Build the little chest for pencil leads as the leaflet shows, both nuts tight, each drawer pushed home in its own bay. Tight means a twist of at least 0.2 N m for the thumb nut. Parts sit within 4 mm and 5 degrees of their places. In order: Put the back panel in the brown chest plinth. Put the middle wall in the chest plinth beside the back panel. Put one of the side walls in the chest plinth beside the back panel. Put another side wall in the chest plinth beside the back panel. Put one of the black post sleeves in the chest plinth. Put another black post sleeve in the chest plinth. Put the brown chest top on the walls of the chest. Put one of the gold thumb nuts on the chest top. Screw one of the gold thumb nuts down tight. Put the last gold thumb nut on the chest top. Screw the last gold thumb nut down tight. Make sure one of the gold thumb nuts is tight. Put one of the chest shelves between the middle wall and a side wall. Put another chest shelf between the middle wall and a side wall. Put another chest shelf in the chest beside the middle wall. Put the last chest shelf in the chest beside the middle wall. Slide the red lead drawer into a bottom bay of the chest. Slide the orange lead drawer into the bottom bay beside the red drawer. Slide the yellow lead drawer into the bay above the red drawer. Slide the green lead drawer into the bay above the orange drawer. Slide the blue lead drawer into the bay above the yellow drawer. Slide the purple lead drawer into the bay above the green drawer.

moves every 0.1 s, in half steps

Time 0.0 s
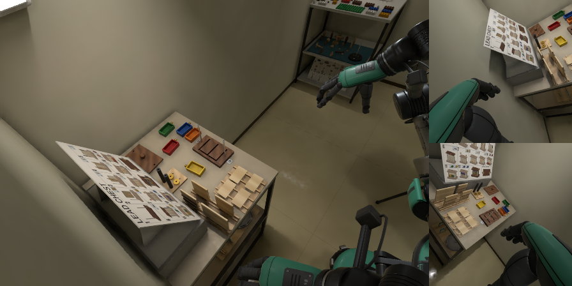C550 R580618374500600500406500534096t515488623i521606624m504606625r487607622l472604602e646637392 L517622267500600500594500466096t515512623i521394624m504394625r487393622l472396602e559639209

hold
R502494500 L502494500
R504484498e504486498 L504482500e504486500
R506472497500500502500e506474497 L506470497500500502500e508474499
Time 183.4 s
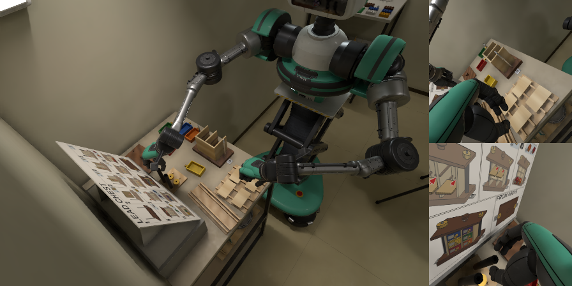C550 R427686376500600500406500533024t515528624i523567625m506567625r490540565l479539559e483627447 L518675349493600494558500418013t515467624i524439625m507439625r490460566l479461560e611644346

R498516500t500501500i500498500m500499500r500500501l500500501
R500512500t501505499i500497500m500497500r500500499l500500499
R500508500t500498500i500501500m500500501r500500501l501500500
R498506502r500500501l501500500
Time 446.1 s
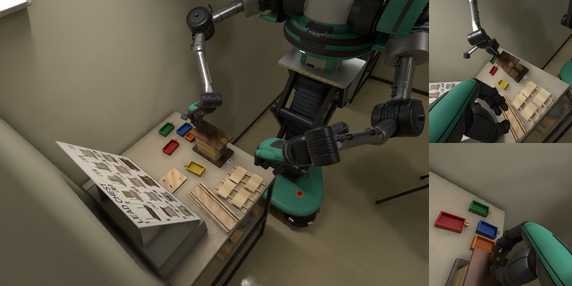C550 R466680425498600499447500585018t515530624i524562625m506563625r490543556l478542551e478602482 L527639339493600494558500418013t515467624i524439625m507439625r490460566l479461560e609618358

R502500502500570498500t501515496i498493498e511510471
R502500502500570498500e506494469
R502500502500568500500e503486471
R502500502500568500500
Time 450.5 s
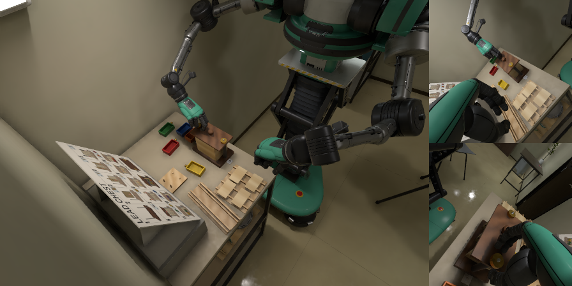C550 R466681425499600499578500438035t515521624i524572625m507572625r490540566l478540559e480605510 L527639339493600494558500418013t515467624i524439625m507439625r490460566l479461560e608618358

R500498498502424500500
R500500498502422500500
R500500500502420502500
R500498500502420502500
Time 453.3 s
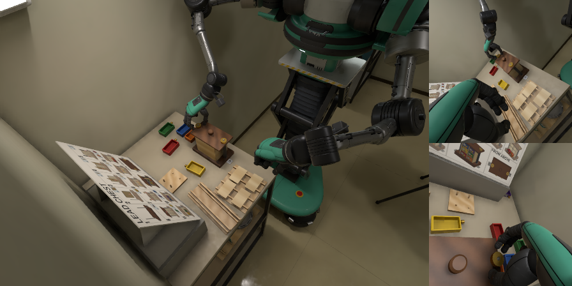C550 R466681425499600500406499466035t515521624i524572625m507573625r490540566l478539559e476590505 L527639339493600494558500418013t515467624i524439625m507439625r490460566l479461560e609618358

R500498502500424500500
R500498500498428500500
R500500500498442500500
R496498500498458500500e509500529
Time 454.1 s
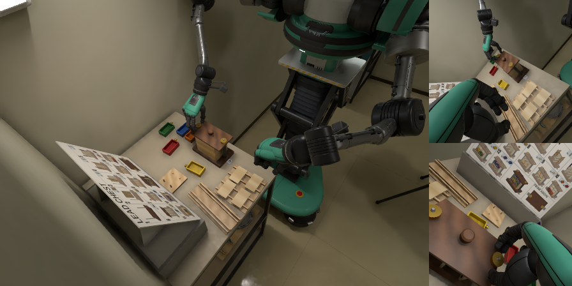C550 R466680425499600499439499421035t515521624i524572625m507573625r490540566l478539559e479588518 L527639339493600494558500418013t515467624i524439625m507439625r490460566l479461560e609618358

R500498500
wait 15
Rt500504500i500497500m500495500
hold
Rt500504500i500497500m500495500
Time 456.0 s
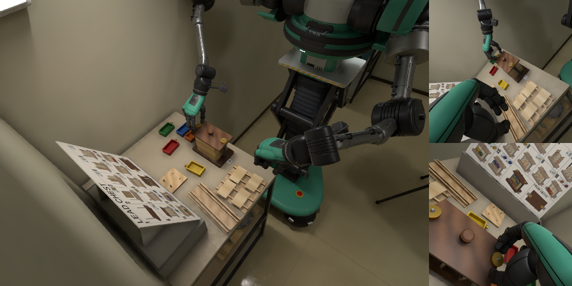C550 R466680425499600499438499421030t515524624i524570625m507569625r490540566l478539559e479588518 L527639339493600494558500418013t515467624i524439625m507439625r490460566l479461560e609618358

Rt500503500i500497500m500495500
Rt500503500i500497500m500495500
Rt500503500i500497500m500495500
Rt500503501i500497501m499500500
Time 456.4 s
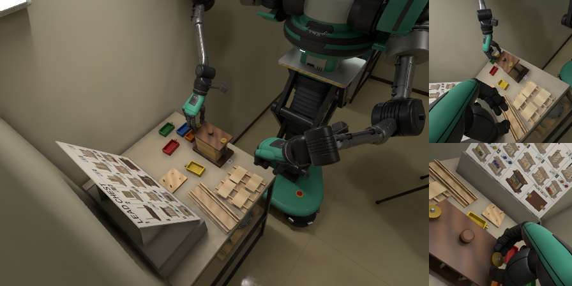C550 R466680425499600499438499421023t515527624i524567625m507565626r490540566l478539559e479588518 L527639339493600494558500418013t515467624i524439625m507439625r490460566l479461560e609618358

Rt500504500i500497500
Rt500499500i500496500
Ri500495500
R500500500500508500500t500505499i499499500m500498499
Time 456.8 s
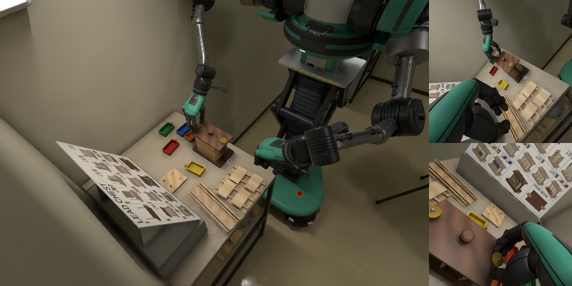C550 R466680425499600499438499421022t515527625i524564626m506565626r490540566l478539559e479588518 L527639339493600494558500418013t515467624i524439625m507439625r490460566l479461560e609618358

R500500500500522500500t501511498i499497499m500495499r500501498l501500498
R502502502500540500500m500496499r500500497
R502500500500556500500t501508498i499497499l501501497
R500500500500566500500t501508498i499495498m500496498r500500497
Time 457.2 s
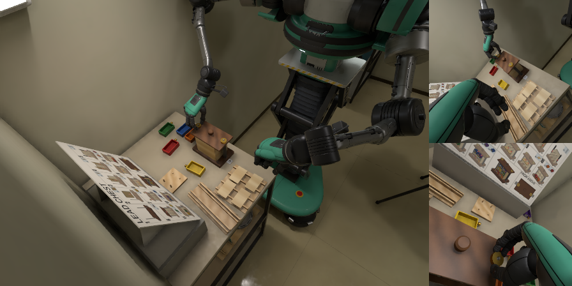C550 R466680426499600499419499441019t514530624i524564626m506564626r490540563l479539557e478590515 L527639339493600494558500418013t515467624i524439625m507439625r490460566l479461560e609618358

R500500498500570500500t502509498i499494498m500494498r500500497l501500498
R500500500500570500500t502511497r500500497l500500498
R500500500500570500500t502512497m500494498r500500497l500500498
R500500500500570498500t502514496i499494498m500494497l500500498
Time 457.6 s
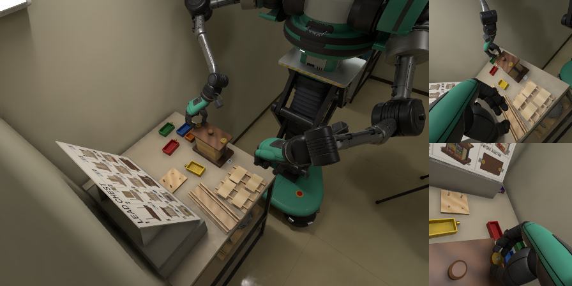C550 R466680425499600498400499490018t515530624i524563625m506564625r491540560l479540554e476594504 L527639339493600494558500418013t515467624i524439625m507439625r490460566l479461560e609618358

R500500500500570498500i499493498m500493497r500501497l500501498e497514438
R500500500502570500500l500501498
R500500500502570500500
R500500500500570500500r499501499l500501499
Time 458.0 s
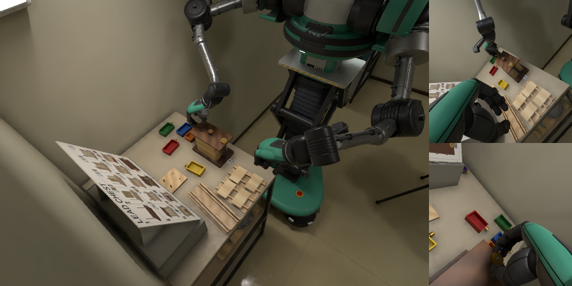C550 R466680425499600499409499542018t515530624i524563625m506563625r491541557l479541552e476598491 L527639339493600494558500418013t515467624i524439625m507439625r490460566l479461560e608618358

R500500502500570500500
R500500502500570498500
R500500502500570498500r500501499l500500499
R500500502500570500500
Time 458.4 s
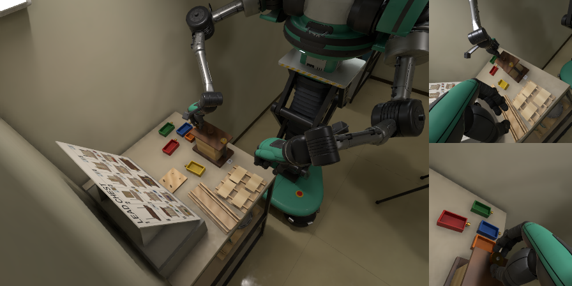C550 R466680425499600499444500583018t515530624i524563625m506563625r490542557l478542551e478602483 L527639339493600494558500418013t515467624i524439625m507439625r490460566l479461560e608618358

R502500502500568500500
R502500502500568498500e506500469
R502500502500570498500e504488469
R500500500500570500500e503490475
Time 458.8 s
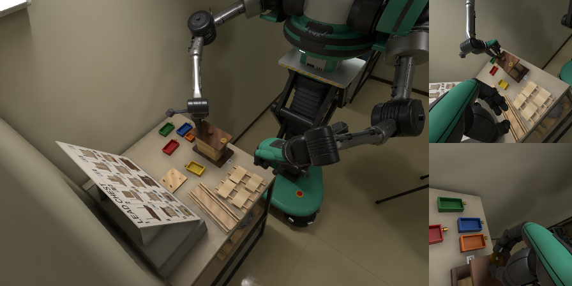C550 R466680425499600500493500600017t515530624i524563625m506562624r490542556l478541551e479603476 L527639339493600494558500418013t515467624i524439625m507439625r490460566l479461560e608618358

R500500502500568500500
R500500502498568500500
R500500502498570498500
R500500502498570498500t501515496i499494499m500496499r500501500
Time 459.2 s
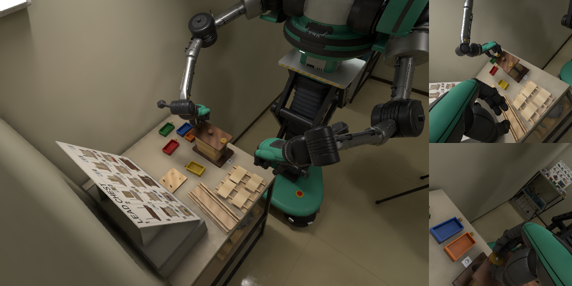C550 R466680425499600500545501590017t515530624i524563625m506562624r490542556l478541551e480604475 L527639339493600494558500418013t515467624i524439625m507439625r490460566l479461560e608618358

R502500502500570500500
R502498502500570500500
R502500502498568500500
R502500502498568500500
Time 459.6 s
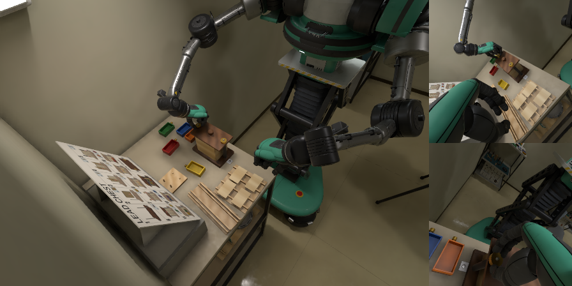C550 R466680425499600501584501555017t515529625i525562625m506562625r490543556l478541551e480606478 L527639339493600494558500418013t515467624i524439625m507439625r490460566l479461560e608618358

R502500502498570500500
R502500502498570500500
R502500502498570500500
R502500502496570500500t503516495i499496498
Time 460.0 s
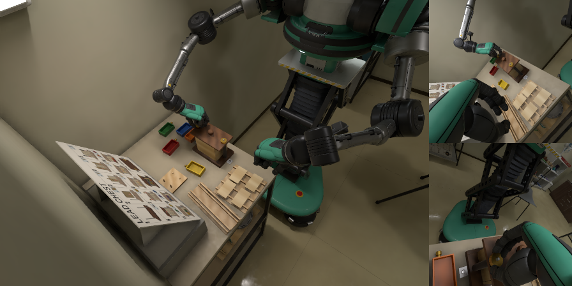C550 R465680425499600501600501505017t514529625i524562625m506562625r490543556l478541551e479607488 L527639339493600494558500418013t515467624i524439625m507439625r490460566l479461560e608618358

R504500502496570500500
R502500500498570500500
R502498500498568500500
R502498502498568500500
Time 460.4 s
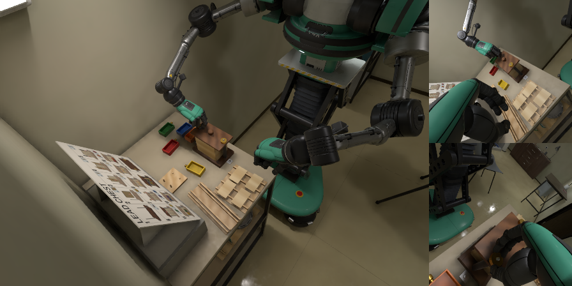C550 R465680425500600501589501454017t514530624i524562625m506562625r490543556l478541551e479606502 L527639339493600494558500418013t515467624i524439625m507439625r490460566l479461560e608618358

R504500502498566500500
R504500500496556500500
R504498500496542500500
R504498500498526500500
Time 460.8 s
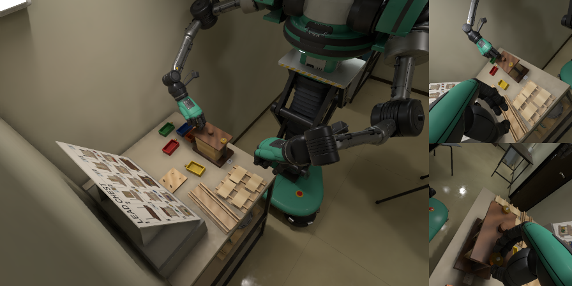C550 R465680425500600500562500421018t514530624i524563625m506562625r490543556l478541551e480604513 L527639339493600494558500418013t515467624i524439625m507439625r490460566l479461560e608618358

R504500500500512502500
Rt505516496m499495498
R504498500498498502500
hold
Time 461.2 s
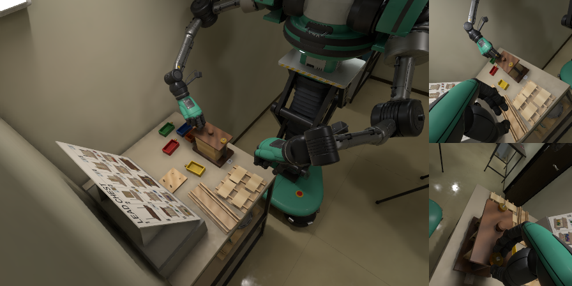C550 R465680425500600500557500418017t515530624i524563625m506562625r490543556l478541551e480603515 L527639339493600494558500418013t515467624i524439625m507439625r490460566l479461560e608618358

hold
Rt502508498i499497499m500497499
Rt499500500i500499500m501500500
Rt500499500i500501500m500501500
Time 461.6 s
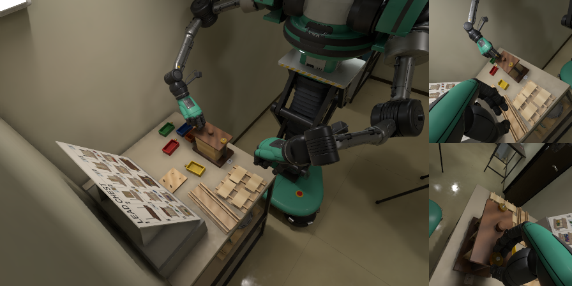C550 R465680425500600499557499418019t515529625i524563625m506563625r490543556l478541551e480603515 L527639339493600494558500418013t515467624i524439625m507439625r490460566l479461560e608618358

Rt500499500i500502500m500502500
Rt501499500i500503500m500503500
Rt501498500i500503500m500503500
Rt501493499i500507500m500507500r500498503l500499503
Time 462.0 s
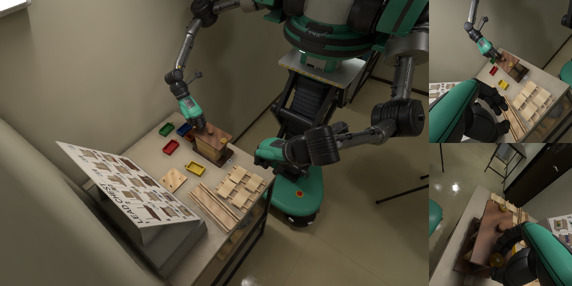C550 R466680425500600499557500418024t514526625i524566625m506566625r490543556l478541551e480603515 L527639339493600494558500418013t515467624i524439625m507439625r490460566l479461560e608618358

Rt501493499r500497504
Rt500496499m500505500r500498507l501498506
Rt500499500l501499504
Rt500501500r500500504l500500502
